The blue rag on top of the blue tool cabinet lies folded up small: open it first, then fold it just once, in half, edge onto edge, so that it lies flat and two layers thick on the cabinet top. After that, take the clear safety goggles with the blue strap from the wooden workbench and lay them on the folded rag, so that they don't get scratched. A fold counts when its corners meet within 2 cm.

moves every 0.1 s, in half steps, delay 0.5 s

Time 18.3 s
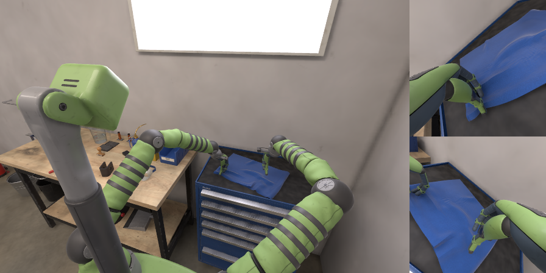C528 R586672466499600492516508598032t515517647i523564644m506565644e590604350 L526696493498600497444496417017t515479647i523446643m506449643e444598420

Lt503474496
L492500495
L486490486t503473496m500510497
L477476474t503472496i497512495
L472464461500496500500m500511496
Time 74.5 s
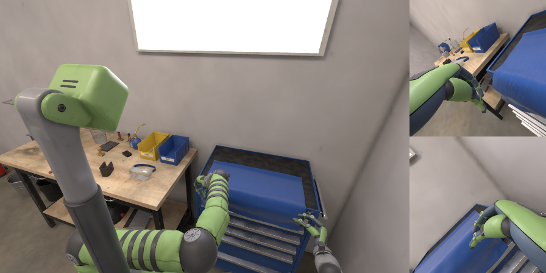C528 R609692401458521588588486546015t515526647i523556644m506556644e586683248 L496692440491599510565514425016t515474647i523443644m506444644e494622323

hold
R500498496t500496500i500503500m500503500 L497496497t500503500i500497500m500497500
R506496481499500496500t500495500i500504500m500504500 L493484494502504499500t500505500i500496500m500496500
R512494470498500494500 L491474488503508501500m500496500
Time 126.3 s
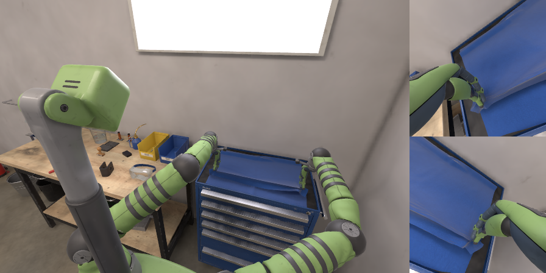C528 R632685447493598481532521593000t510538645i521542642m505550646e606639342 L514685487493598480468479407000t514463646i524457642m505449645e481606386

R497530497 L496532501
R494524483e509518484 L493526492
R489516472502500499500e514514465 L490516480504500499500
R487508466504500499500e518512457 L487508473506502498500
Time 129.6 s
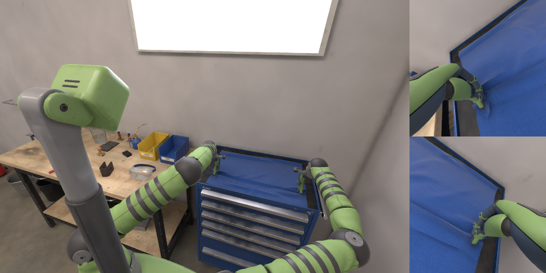C528 R634696449496599489532511594006t515530646i523552644m506551643e608645338 L515695489496599490467489406008t515471646i524449643m506446644e483607384

R496472495t500497500i500502500m500503500 L496472495502500499500t500505500i500495500
R496474495502500499500t500492500i500508500m500508500 L496474495t500510500i500491499m500489499
R495478498502500499500t500498500i500502500m500502500e500500500 L496478495502500499500t500505500i501496499m500493499
R497484497t500493500i500507500m500507500 L497486497t500508500i501493499m499491500
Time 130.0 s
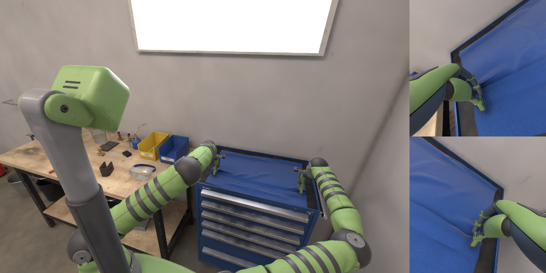C528 R633694449496599490532511594019t515524647i523559644m506558644e609644337 L515694489496599490467490406025t515477647i522434644m506439644e483606383

R497488497502500499500t500492499i500508500m500508500 L497490497502500499500i501498500m500499501
R497494497 Li500502501m500502501
Li500505500
Li500505500
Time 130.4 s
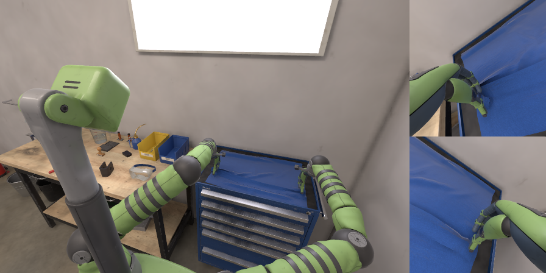C528 R633690448497600491532510594032t515518647i523564644m506565644e609642336 L515689489497600491467491406044t515485647i522425644m506428643e483604381

Rt500498500
hold
hold
R496498501502500499500t500497500i500503500m500503500 L504500511502500499500t500503499i500497500m500498500
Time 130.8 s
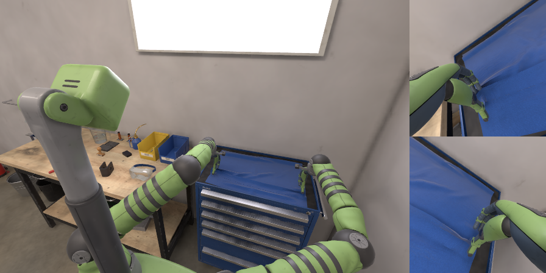C528 R633688448497600492532509594047t515511646i523572644m506573644e609642335 L514688488497600492467491406052t515491647i523423644m506426644e483604381

R493502505504500499500 L512502525504500499500t500504499i500496500m500496500
R493504509506500498500t500494499i500506500m500506500 L520506542506500498500t500506499i500494500m500494500
R492506512507500497500t500497499i500502500m500502500 L523508549507500497500t500503499i500497500m500497500
R492508512507500497500t500493499i500506500m500506500 L524510551507500497500t500506499i500494500m500495500
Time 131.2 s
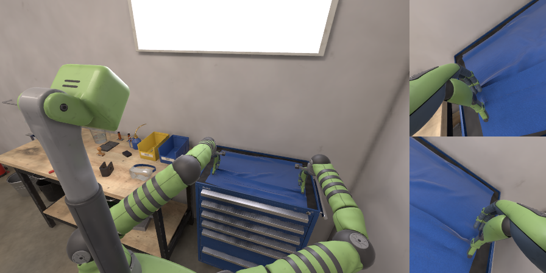C528 R633688448497600492532509594049t515509646i523573644m506573644e609642335 L514688488497600492467492406049t515491647i523427644m506427644e483604381

R492512512507500497500t500497500i500502500m500502500 L522514547507500497500t500503499i500497500m500498500
R495522508t500495499i500504500m500504500 L515522535t500505499i500496500m500496500
R498530505 L509532522
R498536501 L504536509
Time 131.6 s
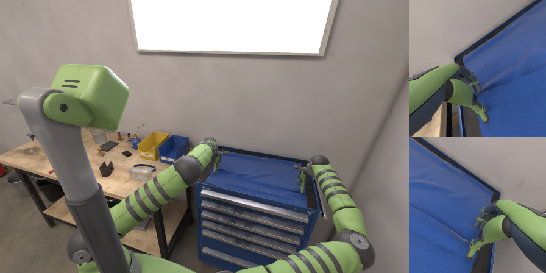C528 R633689450498600494533506594059t515504645i523578644m506578644e609643335 L517689494498600494467494406060t515497645i523422644m506421644e483608385

R497532499500500500500 L499534503t500501500e499514515
R495524498 L498524501e498510511
Rt500497500i500503500m500503500 L497512499t500503499i500497500m500497500
R496504495 L496504495
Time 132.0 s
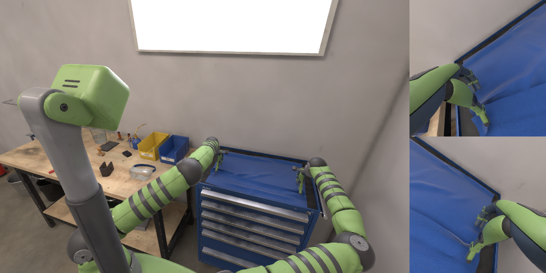C528 R632693452499600497533503594068t515499645i523582644m506582644e609645335 L521692501498600497467497406068t515500645i523417644m506418644e484614390

R495504493i500503500m500503500 L495504493m500496500
R495504493500500500500t501497499i500506500m500506500 L495504491500500500500t500504499i500494500m500494500
R495504491t501497499i500506500 L494504489i500495501m500496501
R495504491500500500500t501494498i500509500m500509501 L494504489500500500500t500507499i500492501m500492501
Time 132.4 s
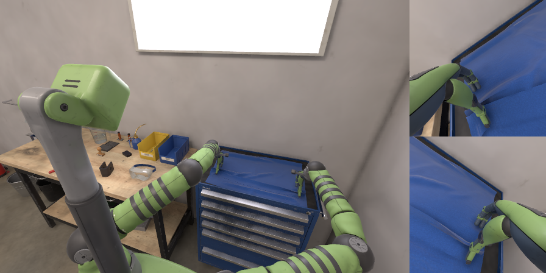C528 R632697452499600498533503594069t515498645i523583644m506583644e610647335 L521697501499600498467498406069t515502645i523417643m506417643e484615391

R496502489500500500500m500506501e503512490 L494504489500500500500t501505499i500495501m500495501
R496504489t500494499i500509500m500509501e502508489 L494504489500500500500t500506499i500491500m500491500
R496504489500500500500t500497500e503510490 L494504489500500500500i500492500
R496504489t499495502i500508499m499510500 L494504489t500505502i500490499m500491499
